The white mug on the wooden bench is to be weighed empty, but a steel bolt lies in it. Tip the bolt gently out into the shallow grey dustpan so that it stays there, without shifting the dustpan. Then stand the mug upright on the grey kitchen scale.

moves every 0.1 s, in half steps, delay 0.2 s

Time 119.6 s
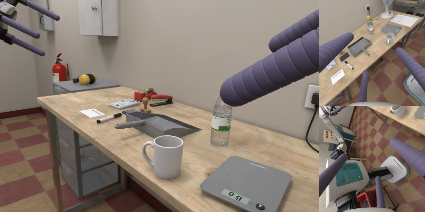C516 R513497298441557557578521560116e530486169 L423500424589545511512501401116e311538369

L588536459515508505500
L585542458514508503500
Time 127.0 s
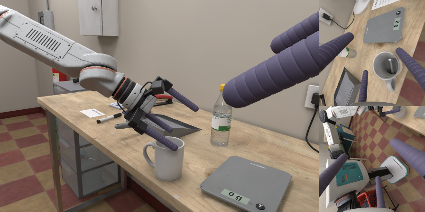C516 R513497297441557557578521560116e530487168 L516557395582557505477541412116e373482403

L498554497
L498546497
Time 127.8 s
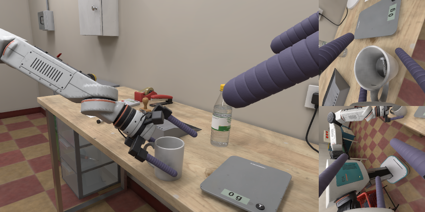C516 R513497297441557557578521560116e530487168 L516573394582557505477542412104e376496406

hold
hold
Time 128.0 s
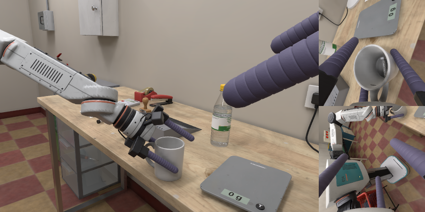C516 R513497297441557557578521560116e530487168 L516574394582556505477541412090e375497406

hold
hold
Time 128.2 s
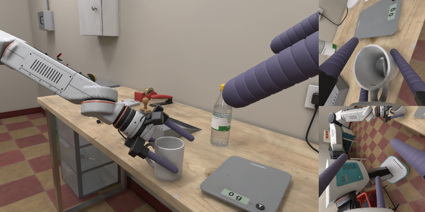C516 R513497297441557557578521560116e530487168 L516574394582556505477541412090e375497406

L498492497
L498480497
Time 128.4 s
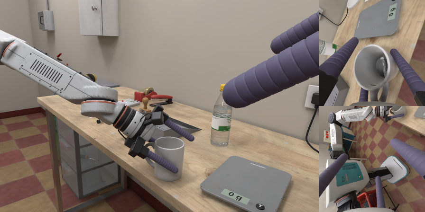C516 R513497297441557557578521560116e530487168 L516574394582556505477541412090e375497406

L499456498
L497438499
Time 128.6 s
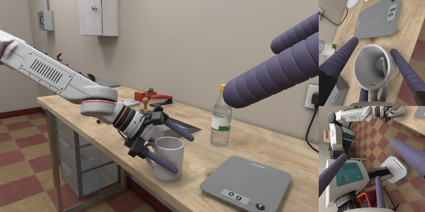C516 R513497298441557557578521560116e530487168 L516573394582556505477541412090e375497406

L497430499
L498434497
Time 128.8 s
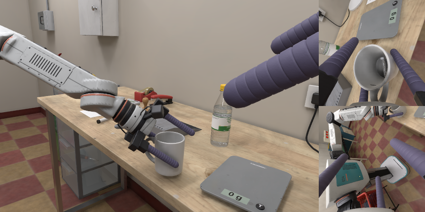C516 R513497298441557557578521560116e530487168 L516568394583556505477541412090e375494406

L499452498
L498470501
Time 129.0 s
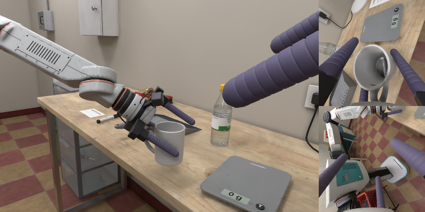C516 R513497297441557557578521560116e530487168 L516560394583556505477541412090e374488405

L498486501
hold
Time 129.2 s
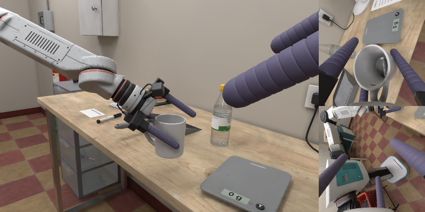C516 R513497297441557557578521560116e530487168 L516556394582556505477541412090e373483404

L497496499
hold
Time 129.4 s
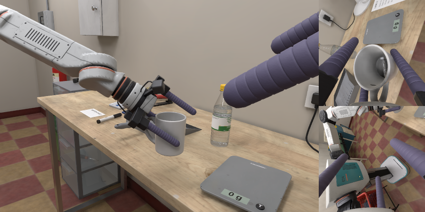C516 R513497297441557557578521560116e530487168 L516555394582556505477541412090e373482403

hold
L498496501498496504500
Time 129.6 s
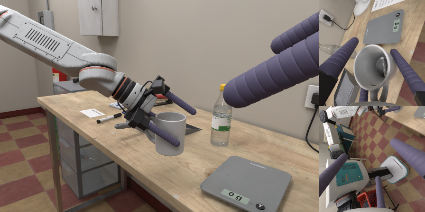C516 R513497298441557557578521560116e530487168 L516555394583556505477541412090e373482403

L498498508494490506500
L502496518490484507500
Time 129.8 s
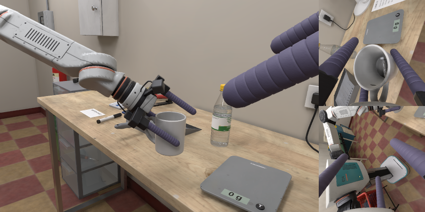C516 R513497297441557557578521560116e530487168 L516555394582557505477541412090e373482403

L503496527487478509500e521492498
L502496532482472509500e525490498
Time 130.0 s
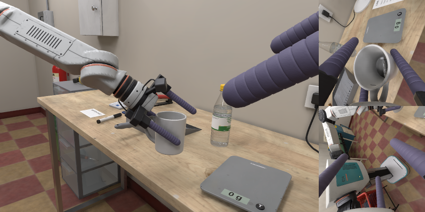C516 R513497297441557557578521560116e530487168 L517555395580559507480538409090e374480403

L501498538481470510500e528486496
L500498540479470509500e526488495
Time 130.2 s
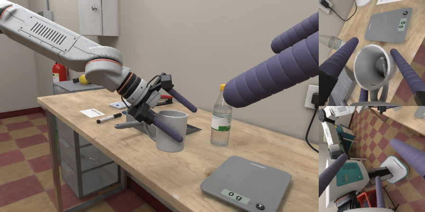C516 R513497297441557557578521560116e530487168 L517555399577562511488531406090e376479403

L499498542478470507500
L500496543480472506500
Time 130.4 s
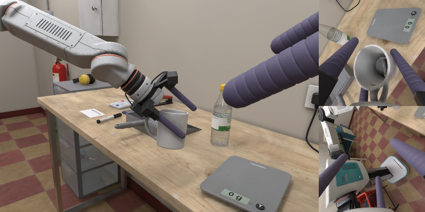C516 R513497297441557557578521560116e530487168 L518555403573566515498523403090e379478402

L499496546480472506500
L496498548479470504500
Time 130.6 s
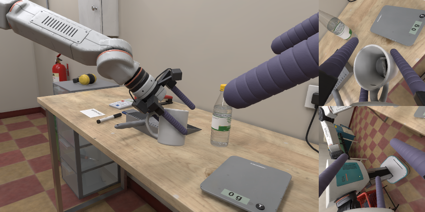C516 R513497297441557557578521560116e530487168 L518556408570570517509515402090e381477402

L494500549478470503500
L495500551478470500500
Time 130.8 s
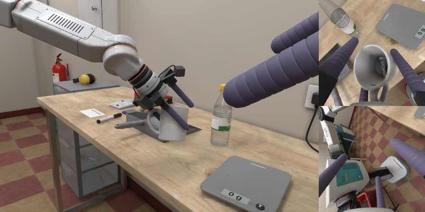C516 R513497297441557557578521560116e530487168 L518556414566572519520507402090e382476402

L496498553478470500500
L495498554478472500500
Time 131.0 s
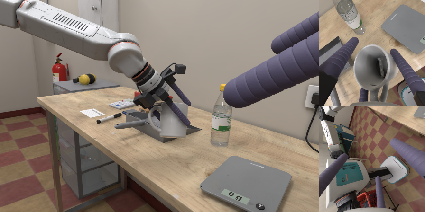C516 R513497297441557557578521560116e530487168 L518556419563575520531499405090e384477402

L493500555479472497500
L494500557480470494500
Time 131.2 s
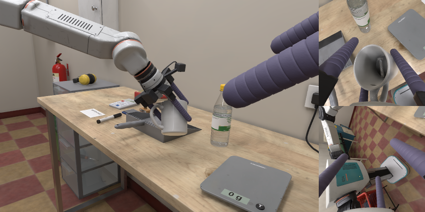C516 R513497298441557557578521560116e530487168 L518556426561576520541491409090e385478402

L495498558480470494500
L493498559480470494500
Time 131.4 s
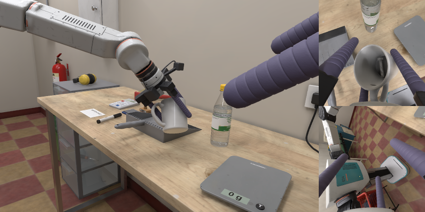C516 R513497297441557557578521560116e530487168 L518557432560577521551483416090e386480402

L493498559478472493500
L495498558479472490500
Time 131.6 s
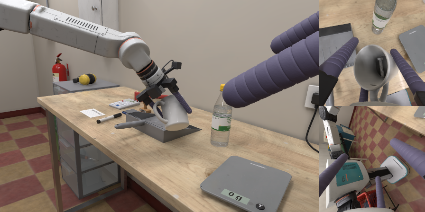C516 R513497298441557557578521560116e530487168 L517557439559578521560475424090e387482403

L493498559481470489500
L496498560482470488500
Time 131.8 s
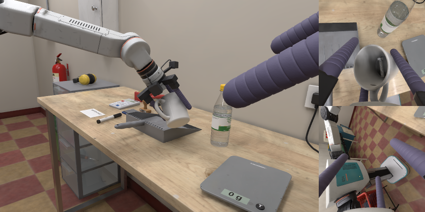C516 R513497297441557557578521560116e530487168 L517557446559578521567467433090e388484403

L495498561482470488500
L497498562482472488500
